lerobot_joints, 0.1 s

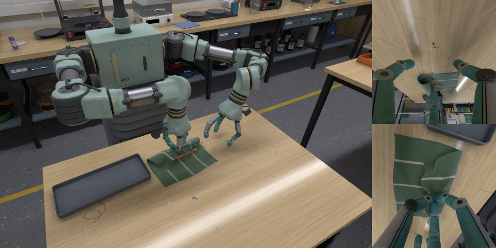R joints 95 10 -91 95 -118 109 63, 454 26 51, -4 0 -100, -97 23 4, 3, tips 0 -6 148, 8 6 146, -9 7 148. L joints 75 54 -69 110 -110 97 53, 462 194 44, -1 -42 -91, 88 43 -21, 89, tips 0 53 147, 45 -26 147, -46 -26 147. Torso joints 287. Base. Camera 1013 -231 628, -70 37 -61, 47 88 0
{"right_j1.pos": 94.6, "right_j2.pos": 9.9, "right_j3.pos": -91.0, "right_j4.pos": 94.9, "right_j5.pos": -118.2, "right_j6.pos": 108.6, "right_j7.pos": 63.1, "right_grip.pos": 2, "right_thumb_x.pos": 0.0, "right_thumb_y.pos": -5.9, "right_thumb_z.pos": 148.5, "right_index_x.pos": 8.3, "right_index_y.pos": 6.0, "right_index_z.pos": 146.5, "right_middle_x.pos": -9.3, "right_middle_y.pos": 7.1, "right_middle_z.pos": 148.3, "left_j1.pos": 75.0, "left_j2.pos": 53.9, "left_j3.pos": -69.1, "left_j4.pos": 109.8, "left_j5.pos": -110.1, "left_j6.pos": 97.0, "left_j7.pos": 53.0, "left_grip.pos": 63, "left_thumb_x.pos": 0.0, "left_thumb_y.pos": 52.5, "left_thumb_z.pos": 146.9, "left_index_x.pos": 45.4, "left_index_y.pos": -26.3, "left_index_z.pos": 146.8, "left_middle_x.pos": -46.0, "left_middle_y.pos": -26.3, "left_middle_z.pos": 146.5, "t1.pos": 286.7, "forward.pos": 0.0, "left.pos": 0.0, "turn_left.pos": 0.0}

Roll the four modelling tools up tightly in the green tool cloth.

{"right_j1.pos": 94.0, "right_j2.pos": 9.8, "right_j3.pos": -91.4, "right_j4.pos": 93.2, "right_j5.pos": -117.7, "right_j6.pos": 108.3, "right_j7.pos": 61.7, "right_grip.pos": 0, "right_thumb_x.pos": 0.0, "right_thumb_y.pos": 1.1, "right_thumb_z.pos": 144.8, "right_index_x.pos": 3.5, "right_index_y.pos": 2.2, "right_index_z.pos": 143.8, "right_middle_x.pos": -1.5, "right_middle_y.pos": 0.6, "right_middle_z.pos": 143.8, "left_j1.pos": 75.0, "left_j2.pos": 53.9, "left_j3.pos": -69.1, "left_j4.pos": 109.8, "left_j5.pos": -110.1, "left_j6.pos": 97.0, "left_j7.pos": 53.0, "left_grip.pos": 63, "left_thumb_x.pos": 0.0, "left_thumb_y.pos": 52.7, "left_thumb_z.pos": 146.9, "left_index_x.pos": 45.4, "left_index_y.pos": -26.4, "left_index_z.pos": 146.6, "left_middle_x.pos": -46.3, "left_middle_y.pos": -26.4, "left_middle_z.pos": 146.5, "t1.pos": 286.7, "forward.pos": 0.0, "left.pos": 0.1, "turn_left.pos": 0.0}
